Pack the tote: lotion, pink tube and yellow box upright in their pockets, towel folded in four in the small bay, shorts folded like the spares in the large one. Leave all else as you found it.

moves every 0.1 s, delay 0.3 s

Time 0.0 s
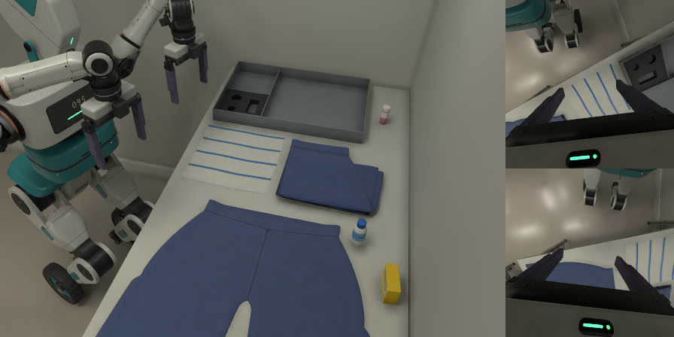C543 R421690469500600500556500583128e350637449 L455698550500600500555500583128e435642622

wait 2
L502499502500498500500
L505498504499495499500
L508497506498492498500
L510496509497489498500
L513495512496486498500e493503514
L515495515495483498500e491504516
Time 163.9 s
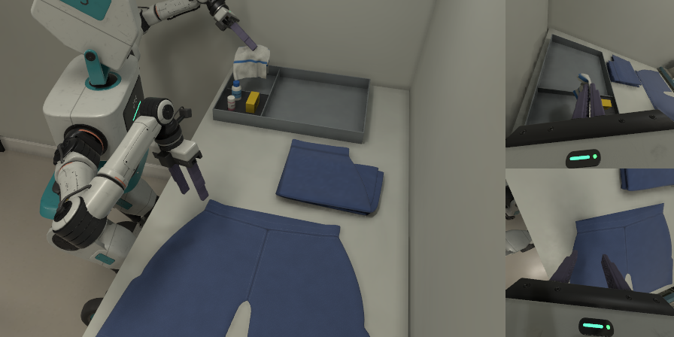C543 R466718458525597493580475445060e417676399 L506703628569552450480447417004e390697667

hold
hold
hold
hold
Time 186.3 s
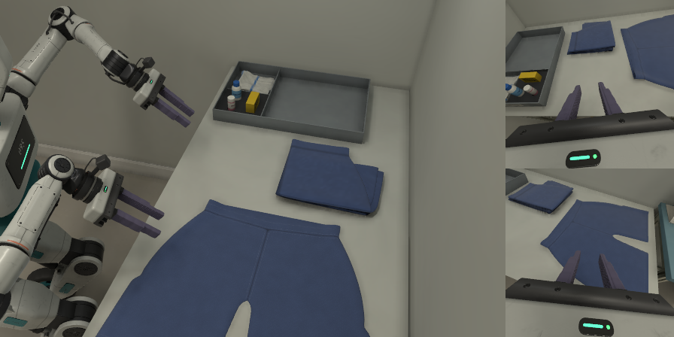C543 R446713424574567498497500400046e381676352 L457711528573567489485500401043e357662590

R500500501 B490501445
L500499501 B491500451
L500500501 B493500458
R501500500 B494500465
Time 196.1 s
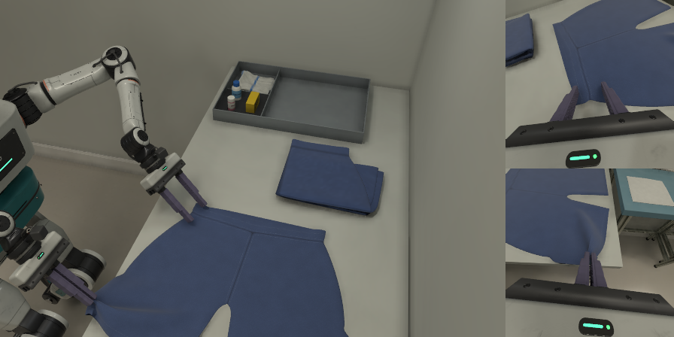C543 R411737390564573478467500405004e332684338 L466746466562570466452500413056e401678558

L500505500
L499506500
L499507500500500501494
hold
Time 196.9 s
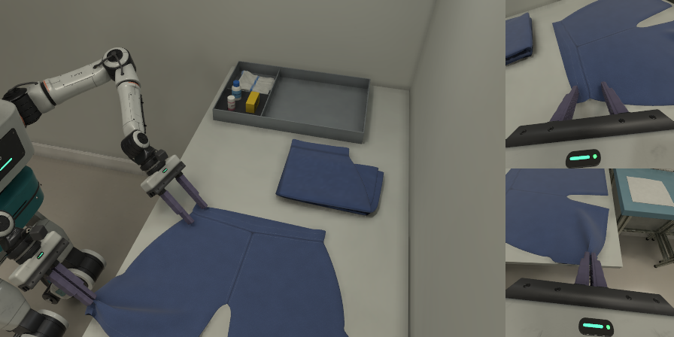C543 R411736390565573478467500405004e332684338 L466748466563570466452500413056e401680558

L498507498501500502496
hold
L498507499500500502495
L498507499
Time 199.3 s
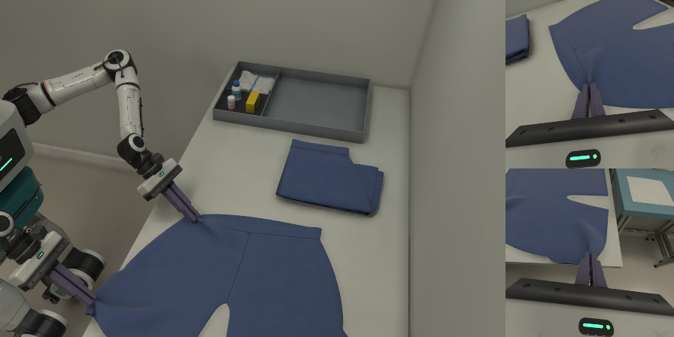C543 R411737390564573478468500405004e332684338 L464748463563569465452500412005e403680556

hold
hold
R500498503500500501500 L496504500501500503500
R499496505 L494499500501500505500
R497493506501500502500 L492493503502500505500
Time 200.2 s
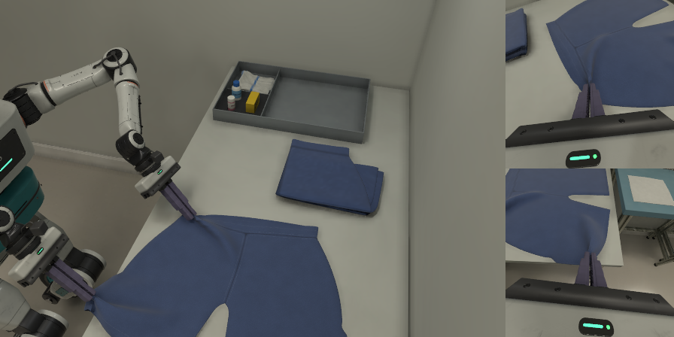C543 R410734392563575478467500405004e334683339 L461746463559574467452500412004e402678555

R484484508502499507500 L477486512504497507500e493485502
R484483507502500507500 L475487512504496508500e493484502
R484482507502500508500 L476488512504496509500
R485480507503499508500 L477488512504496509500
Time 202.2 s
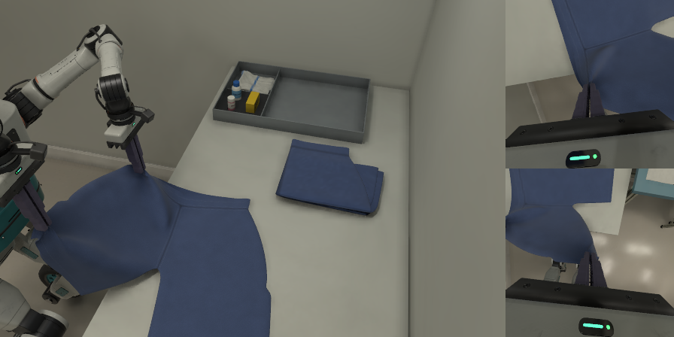C543 R395684404511599497476500403004e336648359 L425717481507600498475500403004e395659553

L500500500
hold
hold
hold
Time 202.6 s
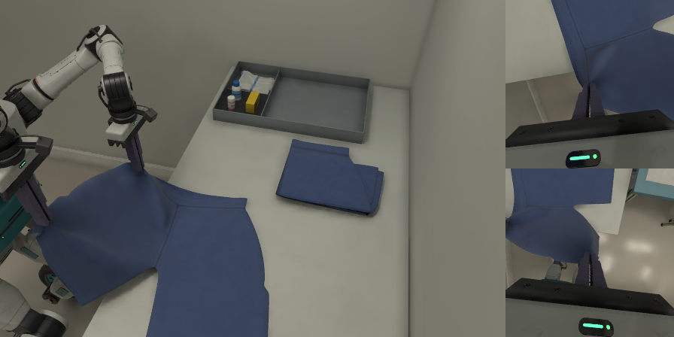C543 R396681404508600498476500403004e336644363 L425716481503600499475500403004e395658552

hold
hold
hold
hold
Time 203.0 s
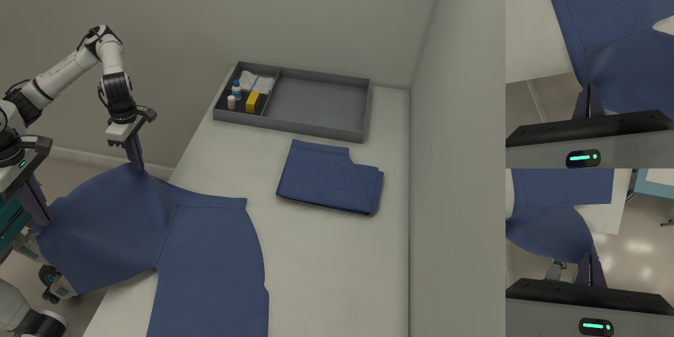C543 R396681404509600498476500403004e336644363 L425716481503600499475500403004e395658551

hold
hold
hold
hold
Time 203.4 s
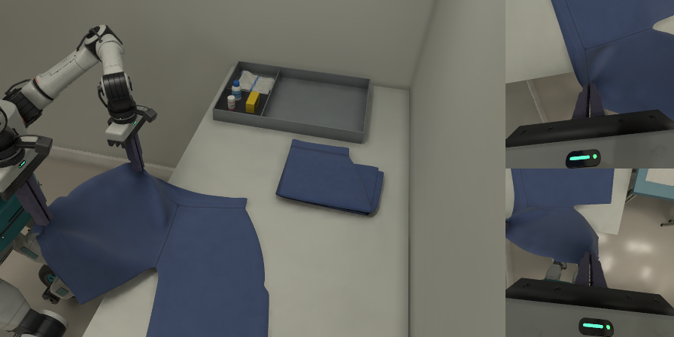C543 R396681404509600498476500403004e336644363 L425716481503600499475500403004e395658552

hold
hold
B501500500
B507500500
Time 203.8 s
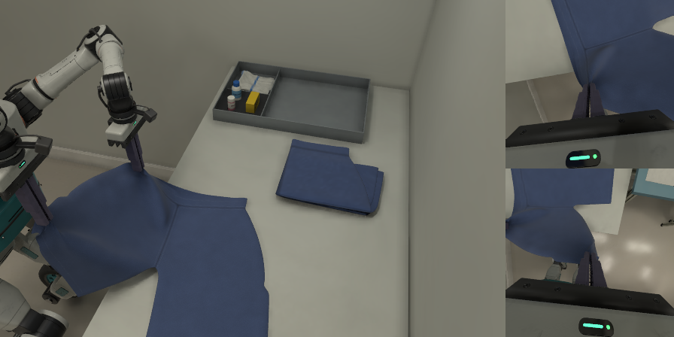C543 R396681404509600498476500403004e336644363 L425716481503600499475500403004e395658552

B519500500
B533500500
B545500500
B554500500
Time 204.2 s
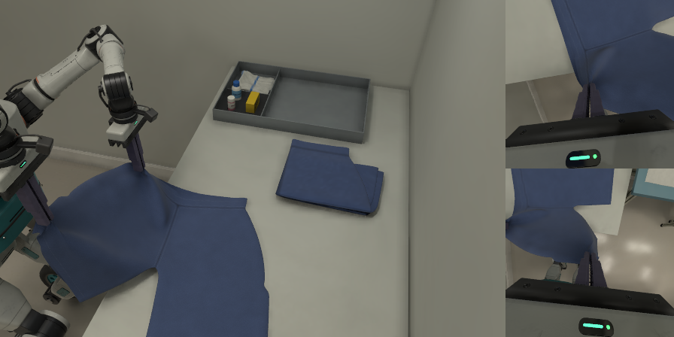C543 R398681403509600498476500403004e337644363 L426716481504600499475500403004e396658551

B559500500
B561500500
B559500500
B555500500
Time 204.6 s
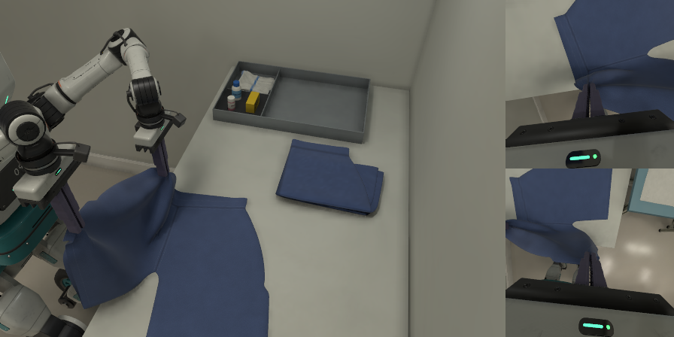C543 R418681398509600498476500403004e355644358 L446716476503600499475500403004e414658547

B547500500
B536500500
B523500500
B509500500
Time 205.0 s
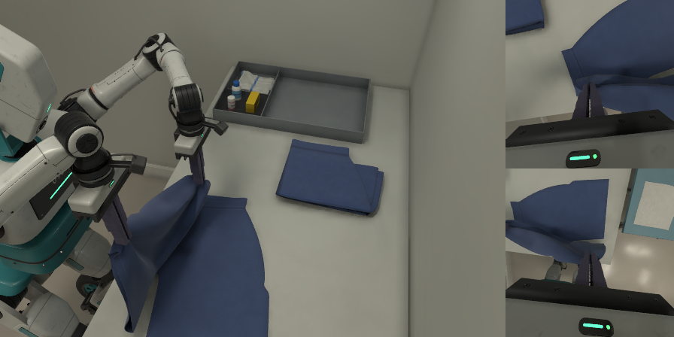C543 R443681391508600498476500403004e380644351 L471716469503600499475500403004e439658540

hold
hold
hold
hold
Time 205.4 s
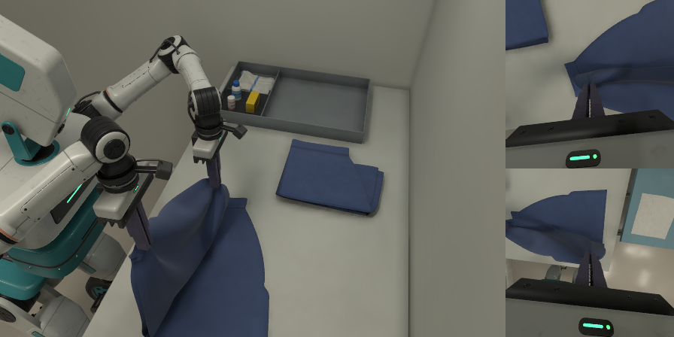C543 R451681389508600498476500403004e391644349 L480716467503600499475500403004e450658537

hold
hold
hold
hold
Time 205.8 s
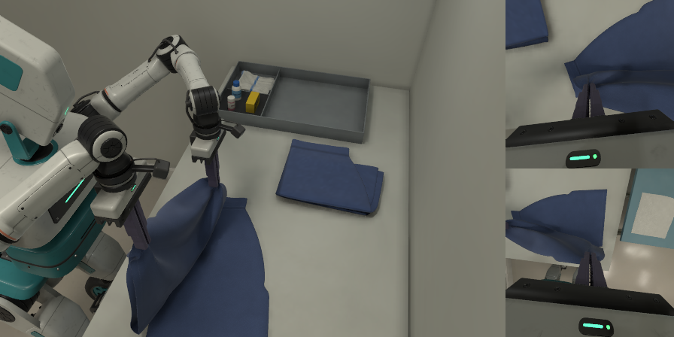C543 R450681389508600498476500403004e390644349 L479716467503600499475500403004e449658537

hold
hold
hold
hold
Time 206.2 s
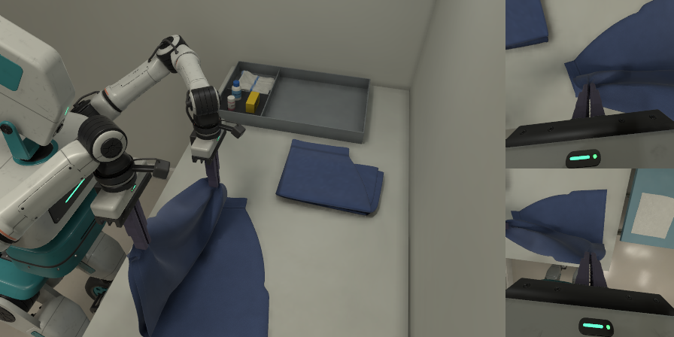C543 R451681389508600498476500403004e390644349 L479716467503600499475500403004e449658537

hold
hold
hold
hold
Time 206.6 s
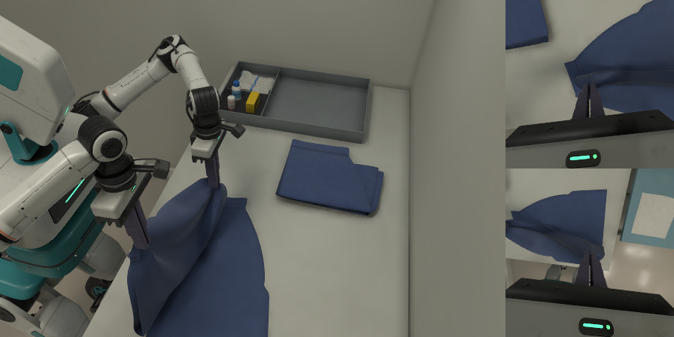C543 R451681389508600498476500403004e390644349 L479716467503600499475500403004e450658537

hold
hold
hold
hold
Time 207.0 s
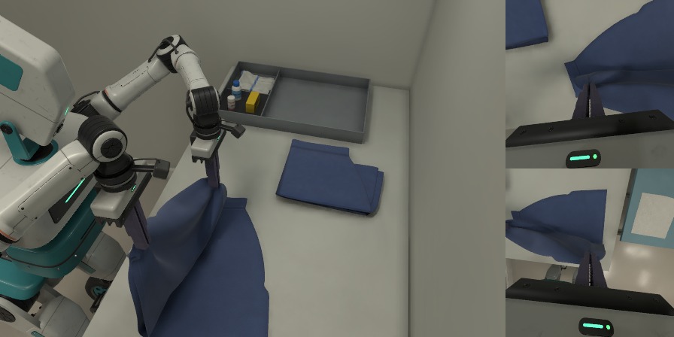C543 R451681389508600498476500403004e390644349 L479716467503600499475500403004e449658537

hold
hold
hold
R498500499 L499500499 B500500502
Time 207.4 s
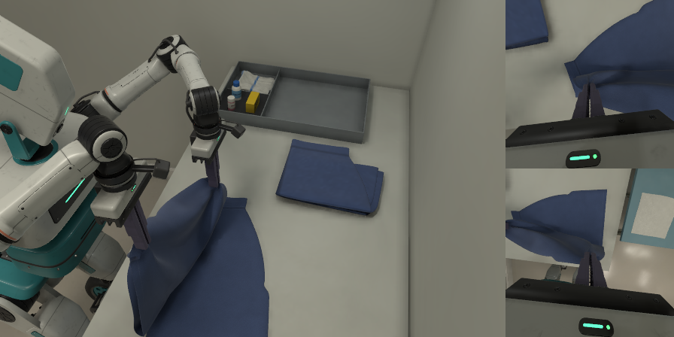C543 R451681389508600498476500403004e390644349 L479716467503600499475500403004e449658537

R495500499 L497500498 B502500505
R493500499500501500500 L495500498500501500500 B505500508
R492500498 L494500497 B507500511
R489500497500502500500 L493500496500502500500 B508500514
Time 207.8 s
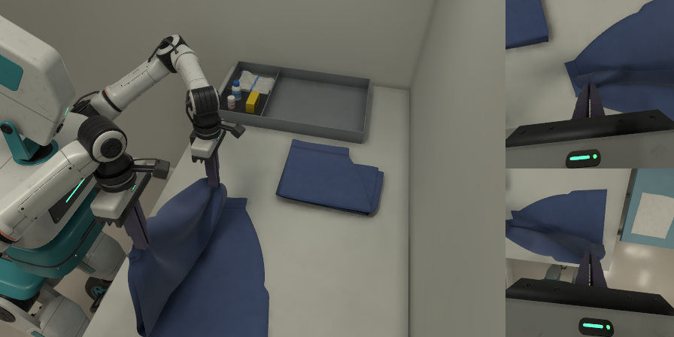C543 R450681390509600498476500403004e390644348 L479716467503600499475500403004e449658537

R485499496500502500500 L492499494500502500500 B509500516
R483499494500502500500 L491499492500502500500 B511500518
R483500493500503501500 L490500490500503500500 B512500520
R481500492500504501500 L489500489500504500500 B512500522
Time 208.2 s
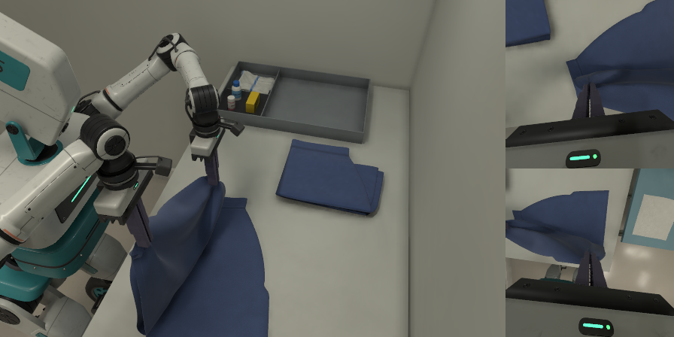C543 R451681391509600498478500403004e394644347 L478716469504600499477500403004e449658539

R479500491500504500500 L489500488500504500500 B513501522
R478500490500504500500 L489500486500503500500 B513501522
R479500489500504501500 L490500485500504501500 B513500522
R479499489500504501500 L491500485500504501500 B512500521
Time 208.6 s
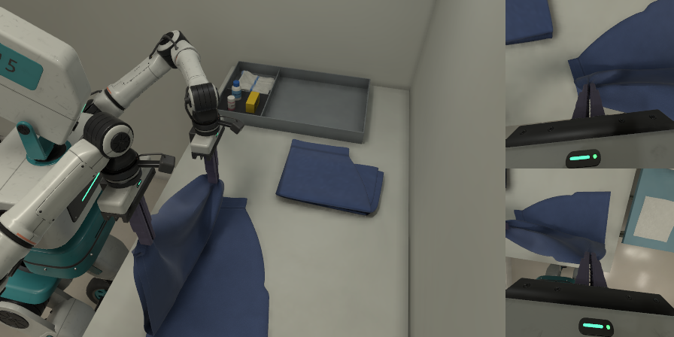C543 R452681392509600498479500402004e400645343 L478716471504600499478500402004e449657541

R480499489500504500500 L491500486500504500500 B511500519
R481500490500504500500 L492500487500504500500 B510500518
R483500491500503501500e486502492 L493499487500503500500 B509500516
R486500491500503501500 L495500488500503500500 B507500513
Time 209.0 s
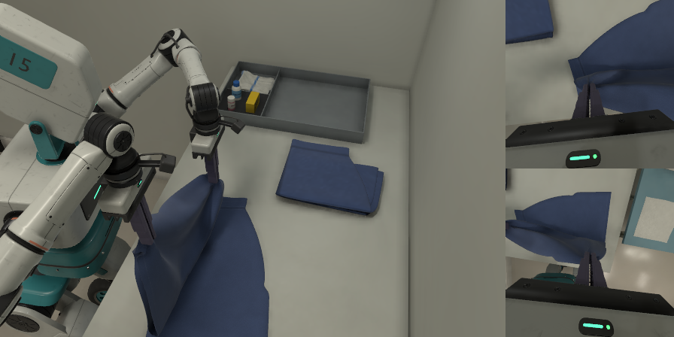C543 R453681392509600498479500402004e407647339 L478716471503600499479500402004e450656542

R488500492500503500500 L496500490500503500500 B506500509
R490499494500502500500 L498500491500503500500 B504500506
R494499495500502501500 L500500493 B502500503
R496500496 L500500496499501500500
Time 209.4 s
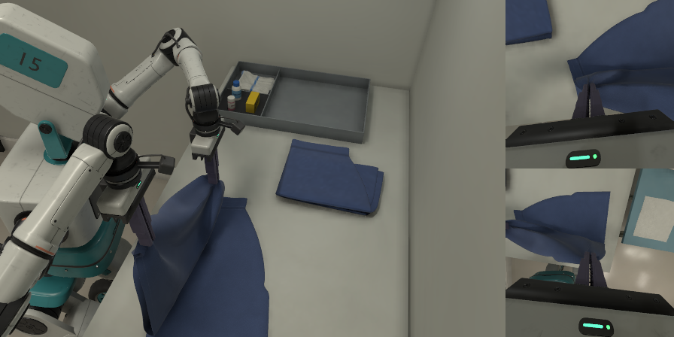C543 R452681391509600498478500402004e410648336 L478716470503600499478500403004e451655541

R497500497500501500500 L500499496
L500500497500501499500
R499499499
hold
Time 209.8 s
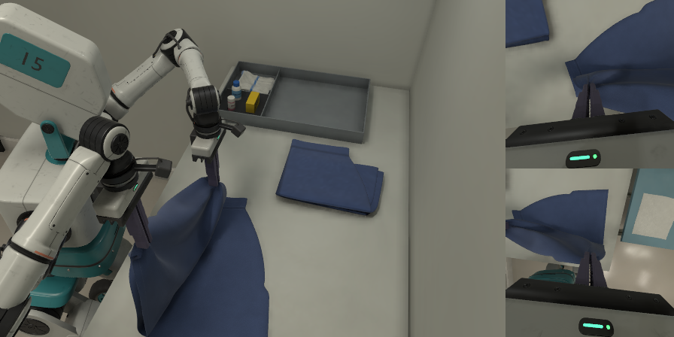C543 R451681390508600498477500403004e411649335 L479716468503600498476499403004e452655540

R500500499 L500499500
hold
R500500500
hold
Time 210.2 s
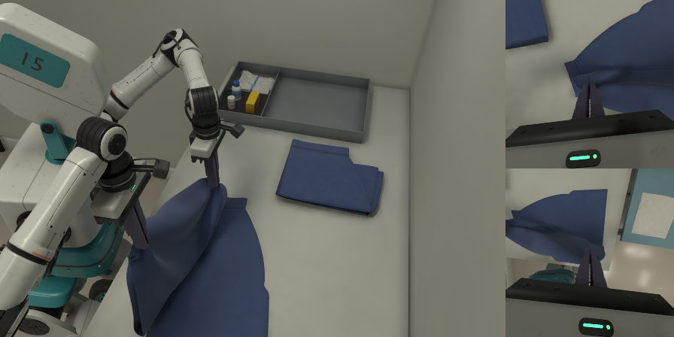C543 R450681389508600498476500403004e410650335 L479716467504600499475500403004e452654539

R500500500
hold
hold
R505501499500500501500 L500501500500499501500
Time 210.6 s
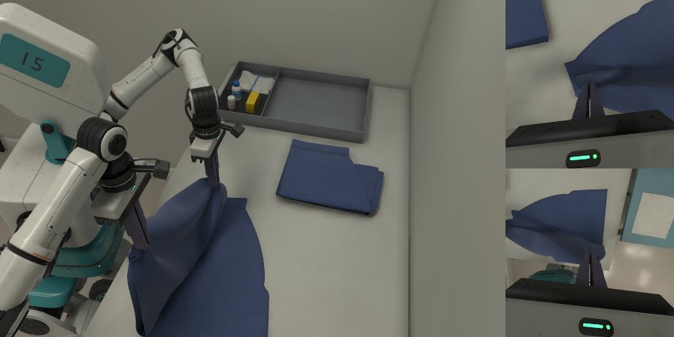C543 R450681389508600498476500403004e410650334 L479716467504600499475500403004e452654539

R511503498500500502500 L501502501501498501500
R517505496501500503500 L502503501501498503500
R521506495501499504500 L502503501501499505500
R526509494501499505500 L503505502502498507500
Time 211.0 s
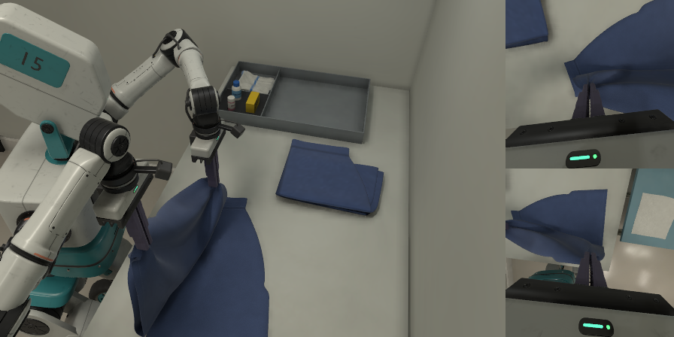C543 R452681389507600498476500403004e411650335 L479716467503600499476499403004e452654539

R529512494501499506500e513499507 L503506502502498508500
R530513493501499505500e511496509 L503507502502498508500
R529514494501499505500e512495511 L503506502502498508500
R529515495501499505500e513496513 L503506501501498508500
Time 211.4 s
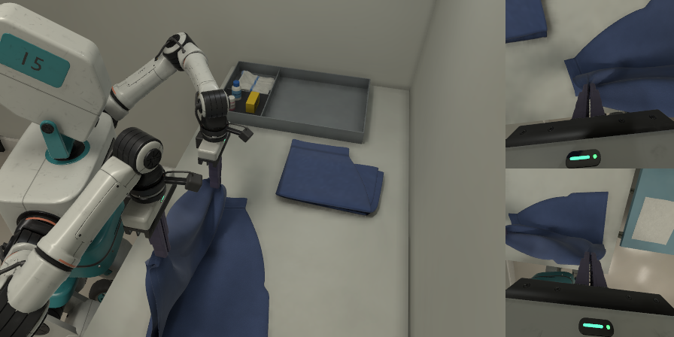C543 R462685387500600500477500403004e416651336 L480718468494600501479500402004e454656537

R529516495501499505500e517500513 L504507500501498508500
R527517496501498505500 L503507501502497508500
R526518496501498505500 L503507500502497507500
R524518497501499505500 L503507500501498507500
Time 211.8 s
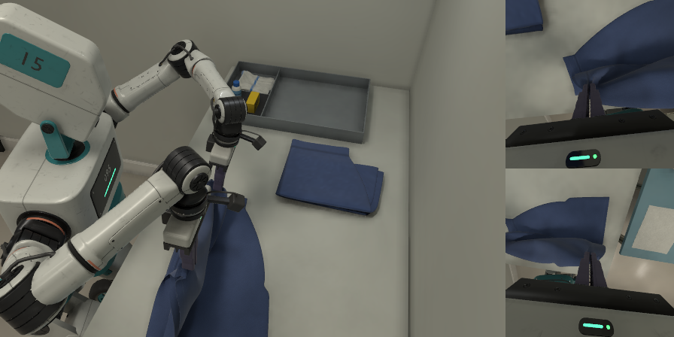C543 R475691384491600502479500402004e422649341 L481721468482598503481499402004e458659533

R523519497501499505500 L503507500501498508500
R523522497501498505500 L504508500501497507500
R523525497501498505500 L504508500501497507500
R522526498500499505500 L504508500501497507500
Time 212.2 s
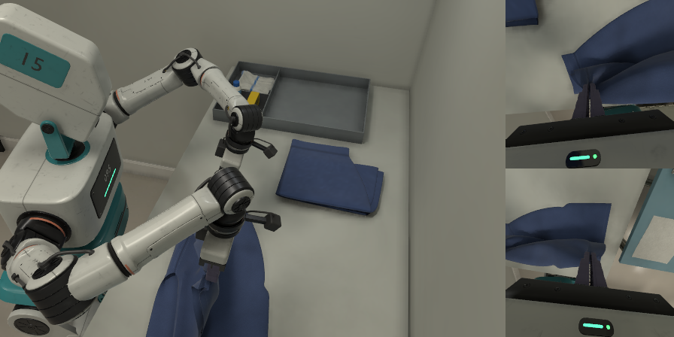C543 R486699382482598504481500402004e432652346 L483724468471595504485500401004e461663528

R521527498500499504500 L504508500501498507500
R519527498501498504500 L504508500501497507500
R518528498501498505500 L504509500501496507500
R517529499500498505500 L504511500500496507500
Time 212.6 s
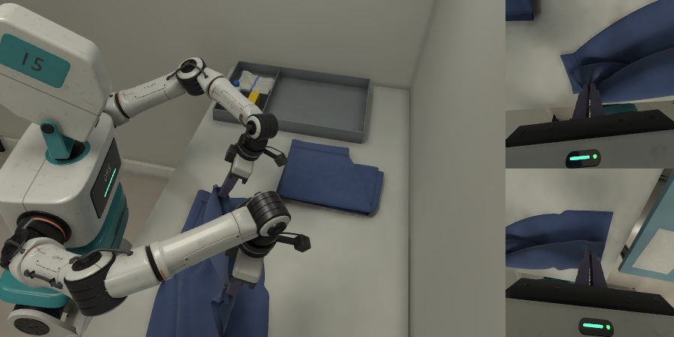C543 R496710381473596504483500401004e443658353 L484728468460592504489500401004e464668524

R516528500500498504500 L505512500500496507500
R512525500500498504500 L505511499500496507500
R509521500500498503500 L504510499500497506500
R506515500500498502500 L503508500500497504500
